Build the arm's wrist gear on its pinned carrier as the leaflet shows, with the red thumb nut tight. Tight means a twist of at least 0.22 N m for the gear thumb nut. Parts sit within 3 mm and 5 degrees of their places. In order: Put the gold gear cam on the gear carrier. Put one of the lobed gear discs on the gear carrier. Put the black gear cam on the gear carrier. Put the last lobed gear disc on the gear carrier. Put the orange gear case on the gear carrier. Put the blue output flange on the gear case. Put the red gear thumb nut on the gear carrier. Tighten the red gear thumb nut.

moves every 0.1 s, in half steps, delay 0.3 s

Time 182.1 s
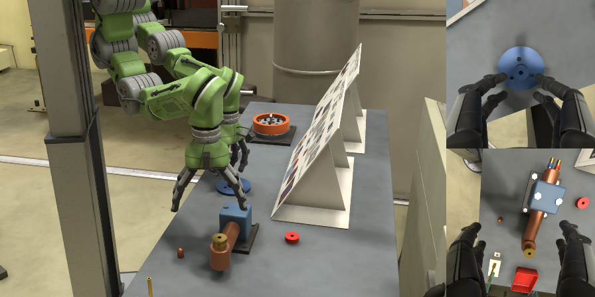C524 R491637497500600500600500501126t519426646i518574647m482574647r482426647e448595558 L501660578500600500432500426046t519531647i518469646m482469647r482531647e456585638

L500506503
L498504504
hold
hold
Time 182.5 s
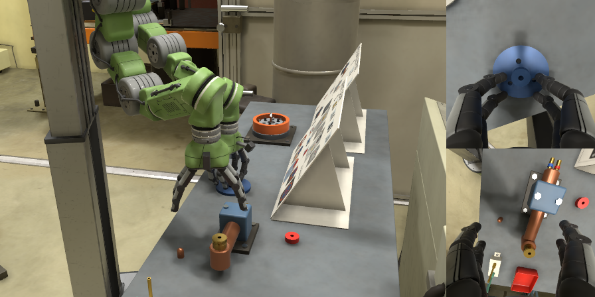C524 R491637497500600500600500501126t519426646i518574647m482574647r482426647e448595558 L502666577500600500432500426046t519531647i518469646m482469646r482531646e456587638

Lt499499500
Li500499501
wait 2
Lt500494499i500505500m500505500r500495500
Lt500489500i500511500m500511500r500489500
Lt501488500i500512500m500512500r500488500
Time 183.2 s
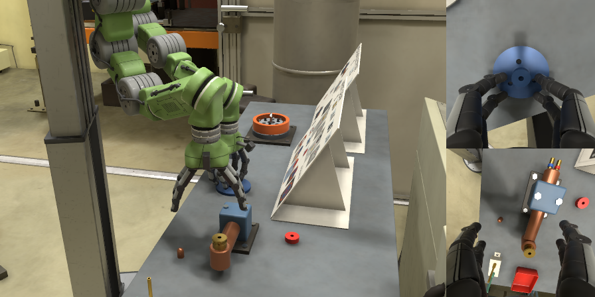C524 R490637497500600500600500501126t519426646i518574647m482574647r482426647e448595558 L502666577500600500432500426045t518531647i518470646m482469646r482531646e456587638

Lt501496500i500510500m500506500r500490500
Lt500501500i500505500m500505500r500495500
Lt500496499i500505499m500504499r500497499
Lt500488496i500513495m500513495r500489495
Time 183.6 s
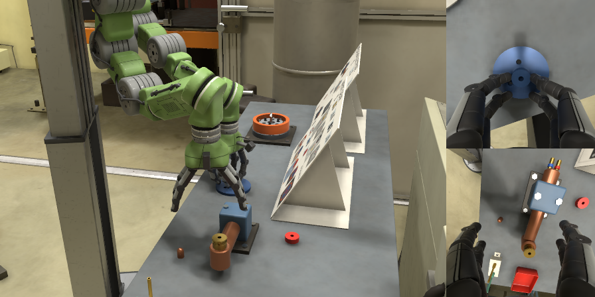C524 R490637497500600500600500501126t519426646i518574647m482574647r482426647e448595558 L502666577500600500432500426027t518521647i518478647m482480646r482520646e456587638

Lt500481493i500522491m500520491r500481491
Lt500481493i500524490m500519492r500481492
Lt500481493i500525490
Lm500509496r500491496
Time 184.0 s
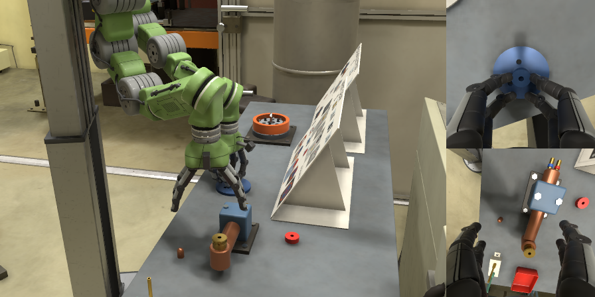C524 R491637497500600500600500501126t519426646i518574647m482574647r482426647e448595558 L502666577500600500432500426024t518520646i518480646m482492642r482508642e456587638

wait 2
R501490504500496500500t500507501i500495500m500495500r500506500 L497496505
R507482505500488500500t500512501i500489500m500489500r500511500 L499486508500500500500
R521484506500468500500t500512500i500490499m500490499r500510499 L507458518500496500500e496496514
R535490510500448500500t500508499i500490499m500491499r500509499 L514432533500492500500
R550496513500426500500t500506499i500490499m500490499r500510499 L526418562500484500500
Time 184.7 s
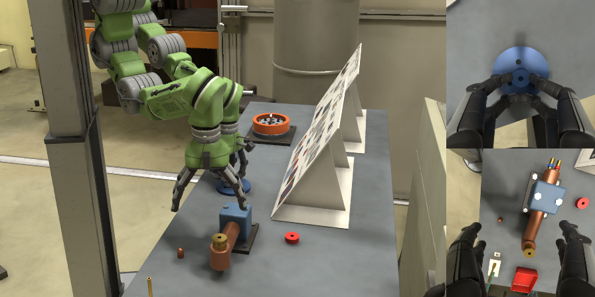C524 R491636497500600500600500503124t519430647i518570647m482570648r482430648e448594558 L501666578500600500432500426023t518519646i518480646m482495641r482506641e456587638

R561498517500410500500t500505500i500488500m500489500r500511500 L537414589500476500500
R567496518499404498500t500505500i500488500m500488500r500512500 L550424607500470500500
R567498518500402497500t500507500i500488500m500488500r500512500 L557442616501468502500
R565500516500400497500t500508500i500488500m500488500r500512500 L560466619501468502500
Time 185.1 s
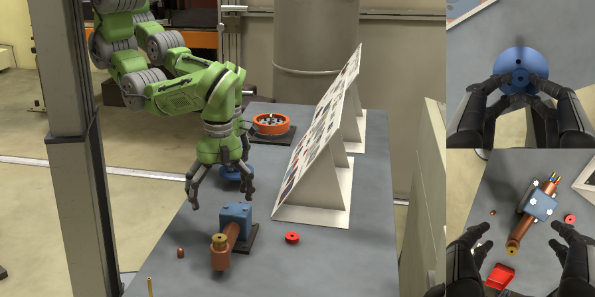C524 R500635499499600501589500545098t519442646i518556646m482556647r482444647e453590556 L506652587500600499439500421023t518519646i518480646m482495641r482506641e454584647

R567498515500400497500t500508500i500488500m500488500r500512500 L561484621503466500500
R567498515499402498500t500508500i500488500m500488500r500512500 L555494623503466500500
R565496516499402498500t500509500i500488500m500488500r500512500 L548498627503466500500
R562496516500406497500t500509500i500495500m500494500r500506500 L542498629502466499500e505508537
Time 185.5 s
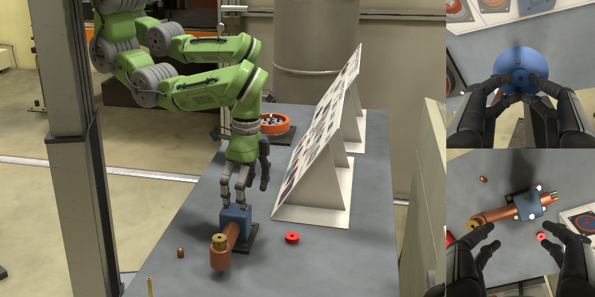C524 R515635502499600501536500593074t519451647i518541647m482541647r482459647e461586553 L518642611500600499458499409023t518519646i518480646m482495641r482506641e455581657

R557500515500412497500t500511500i500495500m500495500r500505500 L536498628502468499500
R547506513499424498500t500512500i500496500m500496500r500504500 L530498623502470499500
R540514511499436498500t500502499i500496499m500496499r500504499 L525498615502470499500
R529530507500454497500t500508498i500484496m500484496r500516496 L518498600502474499500
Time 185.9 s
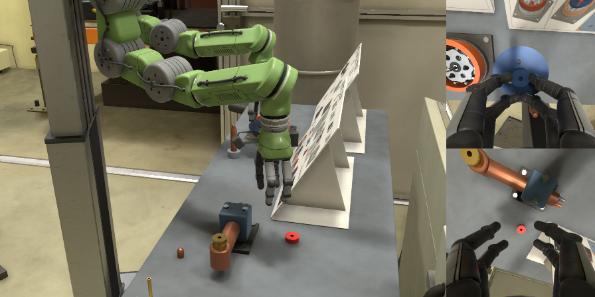C524 R529635505499600501467499594052t519462647i518530647m482530647r482470647e469582551 L529642637500600499482499402023t518519646i518480646m482495641r482506641e456582665

R519538505500470497500t500504500i500499500m500499500r500501500e512500498 L512496583502480499500e505500512
R508530504499484498500t500508499i500492498m500492498r500508498 L507494562502486499500e507502515
R503516503499494498500t500501501i500507502m500507502r500493502 L505496543502490499500
R498506501499498498500t500499501 L502502524502494499500
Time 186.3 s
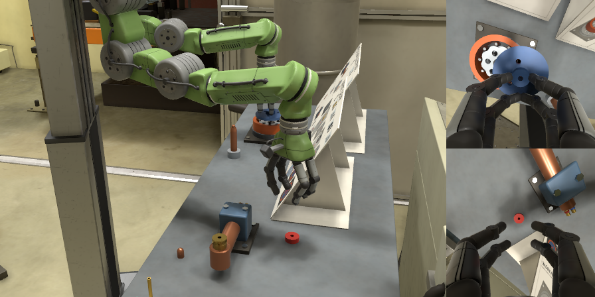C524 R537640507499600501431499572032t519472645i518520645m482520645r482480645e474581550 L534642660500600499502499400023t518519646i518480646m482495641r482506641e458581671

L499502511
L498502504
hold
hold
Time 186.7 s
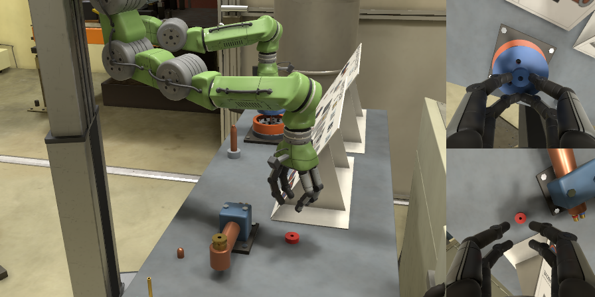C524 R538644507500600500427500568034t519474646i518525646m482525646r482475646e474582550 L536642667500600499508499400023t518519646i518480646m482495641r482506641e458582672

hold
R497498503 L497498503
hold
hold
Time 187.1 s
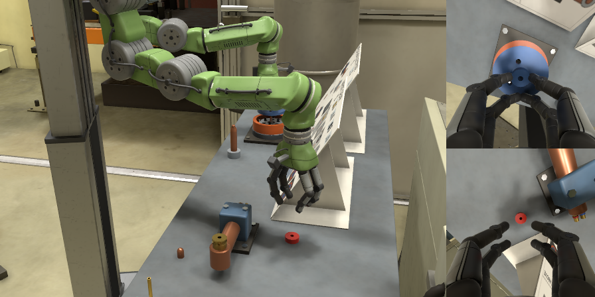C524 R538644507500600500427500568036t519474647i518526647m482526647r482474647e474582550 L536643668500600500508500400023t518519646i518480646m482495641r482506641e458582672

hold
L497498500501498502500
L496498501501496504500
L496500501499498506500
L498500501t500483493i501526489
L498504501
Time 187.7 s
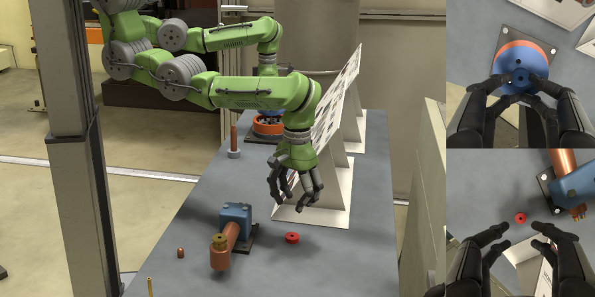C524 R538644507500600500427500568036t519474647i518526647m482526647r482474647e474582550 L535643668499600500509501400023t518519646i518480646m482495641r482506641e459582672

L498506501
L497508503
L497510503
L498510501
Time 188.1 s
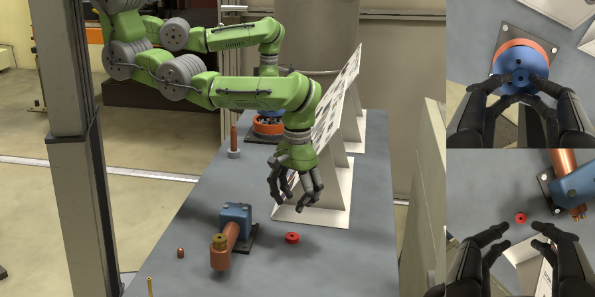C524 R538644507500600500427500568036t519474647i518526647m482526647r482474647e474582550 L535644667497600500510500400023t518519646i518480646m482495641r482506641e460582672

L498508501
L498508501
L498508501
L497508500
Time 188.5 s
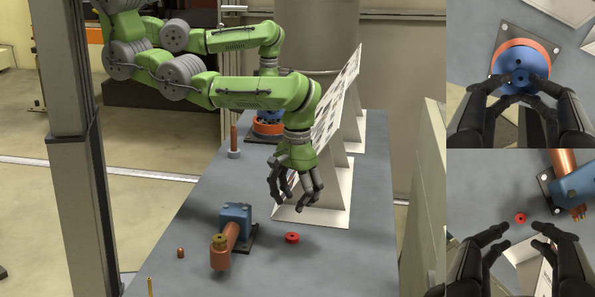C524 R538644507500600500427500568036t519474647i518526647m482526647r482474647e474582550 L535646668497600500510500400023t518519646i518480646m482495641r482506641e460583672

L496510501
L497510503
L497508503
L498508501
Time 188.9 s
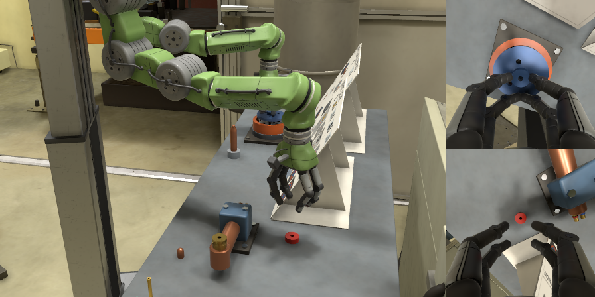C524 R538644507500600500427500568036t519474647i518526647m482526647r482474647e474582550 L535648667497600500510500400023t518519646i518480646m482495641r482506641e460583672

L498510501
L498510501
L497508503
L497506503
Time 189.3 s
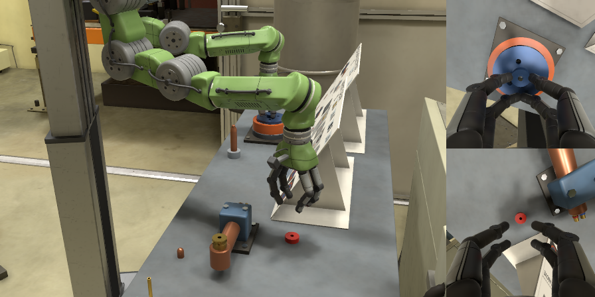C524 R538644507500600500427500568036t519474647i518526647m482526647r482474647e474582550 L535651667497600500510500400023t518519646i518480646m482495641r482506641e460584672

hold
hold
hold
hold
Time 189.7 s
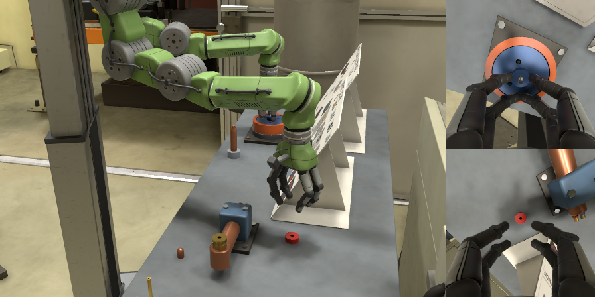C524 R538644507500600500427500568036t519474647i518526647m482526647r482474647e474582550 L535653668497600500510500400023t518519646i518480646m482495641r482506641e460585672

hold
L497500503
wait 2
L496500501500500497500t500491497i501514495m500505498r500495498
L496500501501500494500t500499500i500501500m500501500r500499500
L497500503499500496500t500501500i500499500m500499500r500501500
L497498503t500501500i500499500m500498500r500502500
L497492503t500502500i500498500m500498500r500502500
